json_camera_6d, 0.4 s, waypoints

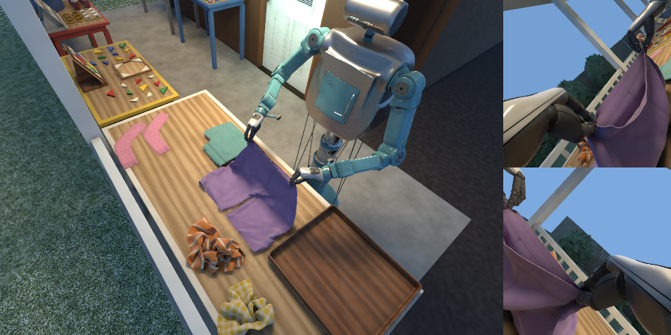R -11 -140 1329, -31 87 38, -45 22 -87, 0, tips 15 39 125, 22 50 125, 3 47 126. L 188 70 1168, -54 55 63, 84 31 45, 0, tips 14 -45 122, 21 -55 127, 2 -53 124. Base. Camera 1970, 4 -64 -77
{"right": {"position": [-0.011, -0.140, 1.329], "rotation": [0.837, 0.442, -0.323, -0.450, 0.219, -0.866], "gripper": 0.000, "thumb": [0.015, 0.039, 0.125], "index": [0.022, 0.050, 0.125], "middle": [0.003, 0.047, 0.126]}, "left": {"position": [0.188, 0.070, 1.168], "rotation": [-0.051, -0.771, 0.635, 0.837, 0.313, 0.448], "gripper": 0.000, "thumb": [0.014, -0.045, 0.122], "index": [0.021, -0.055, 0.127], "middle": [0.002, -0.053, 0.124]}, "base": [0.000, 0.000, 0.000]}

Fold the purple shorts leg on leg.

{"right": {"position": [0.023, -0.131, 1.383], "rotation": [0.839, 0.442, -0.319, -0.466, 0.279, -0.839], "gripper": 0.000, "thumb": [0.020, 0.079, 0.103], "index": [0.018, 0.023, 0.111], "middle": [0.006, 0.034, 0.117]}, "left": {"position": [0.221, 0.078, 1.221], "rotation": [-0.051, -0.774, 0.631, 0.875, 0.270, 0.403], "gripper": 0.000, "thumb": [0.021, -0.075, 0.104], "index": [0.019, -0.028, 0.112], "middle": [0.005, -0.042, 0.118]}, "base": [0.000, 0.000, 0.000]}
